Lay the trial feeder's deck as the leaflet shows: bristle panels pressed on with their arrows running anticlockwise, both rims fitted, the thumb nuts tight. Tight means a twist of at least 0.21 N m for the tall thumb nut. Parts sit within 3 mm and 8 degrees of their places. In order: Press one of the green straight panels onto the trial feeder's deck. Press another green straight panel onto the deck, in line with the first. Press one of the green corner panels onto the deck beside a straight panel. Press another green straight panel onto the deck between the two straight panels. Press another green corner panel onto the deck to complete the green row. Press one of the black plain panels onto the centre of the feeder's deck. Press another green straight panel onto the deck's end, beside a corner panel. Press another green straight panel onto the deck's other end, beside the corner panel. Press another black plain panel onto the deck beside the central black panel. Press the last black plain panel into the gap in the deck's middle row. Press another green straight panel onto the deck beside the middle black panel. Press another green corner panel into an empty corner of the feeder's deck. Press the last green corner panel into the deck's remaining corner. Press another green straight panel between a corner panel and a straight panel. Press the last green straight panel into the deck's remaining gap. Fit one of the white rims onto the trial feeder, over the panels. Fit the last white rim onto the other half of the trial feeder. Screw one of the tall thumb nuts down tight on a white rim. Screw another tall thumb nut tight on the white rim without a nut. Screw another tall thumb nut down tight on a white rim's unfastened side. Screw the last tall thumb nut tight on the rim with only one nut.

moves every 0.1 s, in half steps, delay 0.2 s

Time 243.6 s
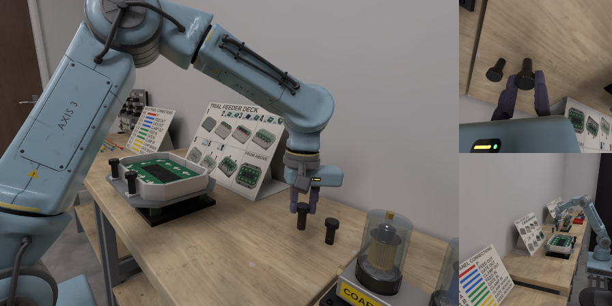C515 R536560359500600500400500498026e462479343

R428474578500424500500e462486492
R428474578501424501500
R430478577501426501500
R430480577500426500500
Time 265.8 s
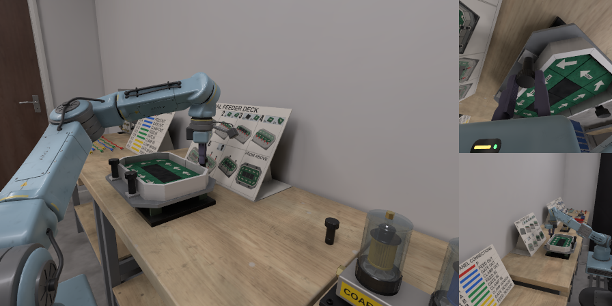C515 R483554413499600500496500400026e406524397

R500500494500494500500
R503500494500484500500
R506500497500460500500
R510500502500434500500
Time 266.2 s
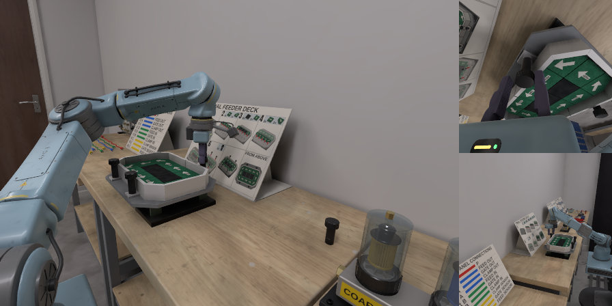C515 R483554412500600500498500400037e405523396

R513500504500410500500
R513500507500398500500
R513498510500392500500
R511498511500392500500
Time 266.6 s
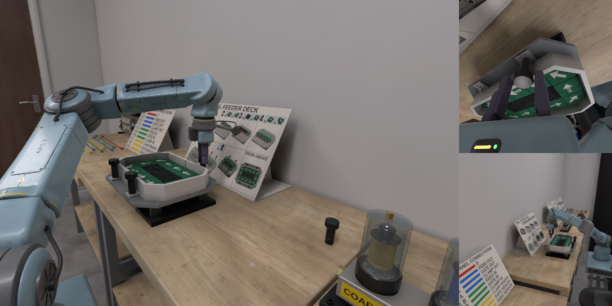C515 R485554413500600500553500415037e408512390

R507500513500392500500
R504500516500392500500
R500500517501390501500e527456462
R498498516501392501500
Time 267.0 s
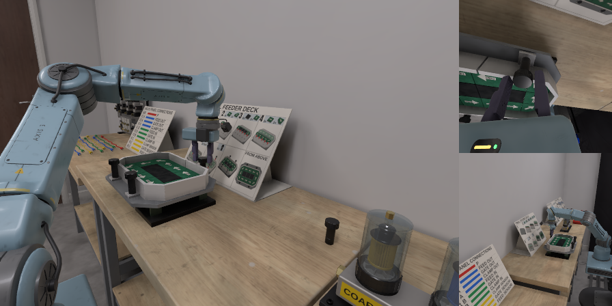C515 R487554415500600499596500472037e412502384

R494500514500392500500
R493500513500392500500
R487500513501394501500
R486498508501394501500e523472469
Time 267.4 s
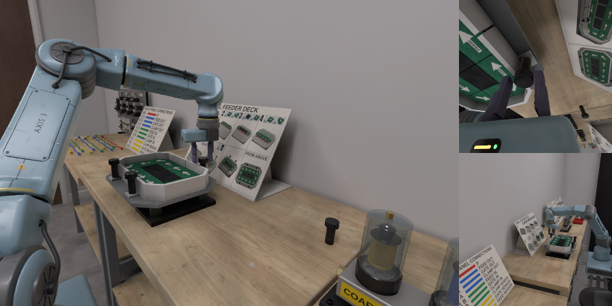C515 R487554418500600500585500553037e418493375

R484498504500392500500
R483500503500390500500
R484500498500390500500
R485500496500390500500
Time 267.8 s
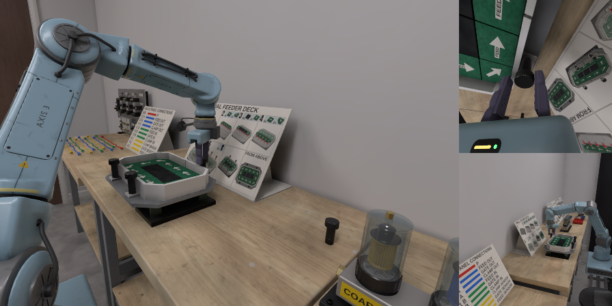C515 R484554420500600500519500598037e424486368

R485500493500390500500
R487500490500390500500e517482472
R490500487501392501500e516486473
R492500486501392501500
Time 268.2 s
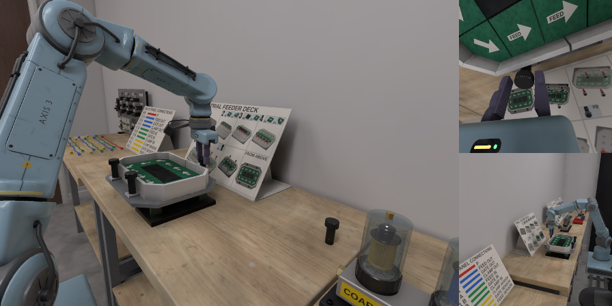C515 R480554420500600500439500579037e430480360

R496500484500392500500
R499500484500394500500
R502500484500394500500
R506500483500396500500
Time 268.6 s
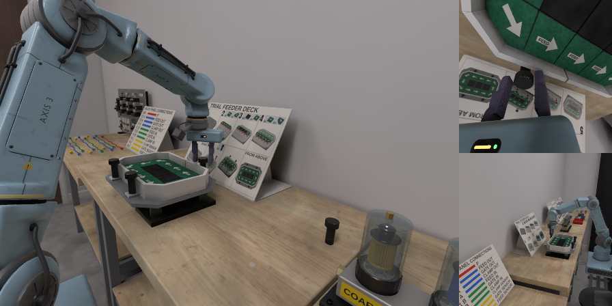C515 R478554416500600500400500498037e435477352

R509500486501396501500e516494485
R511500489501398501500e514496489
R511500492500398500500
R513500493500402500500
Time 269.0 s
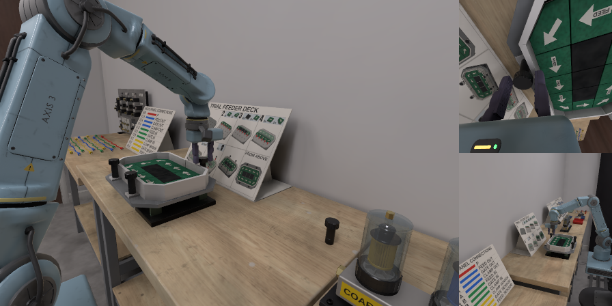C515 R480554413500600500425500434037e438475349

R513500496501410501500
R513498499501424501500
R508500503500450500500
R503500506500476500463
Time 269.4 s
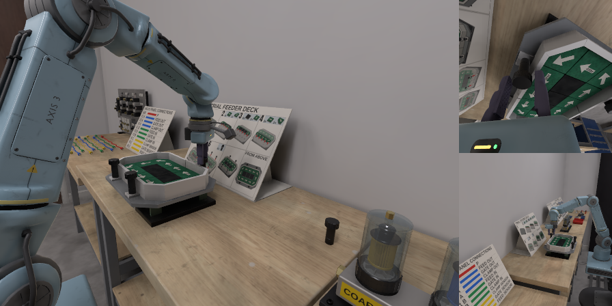C515 R482554412500600500490500401037e442475347

R500500506500492500500
R499500504
R499500501500504500500
R499500499500510500500
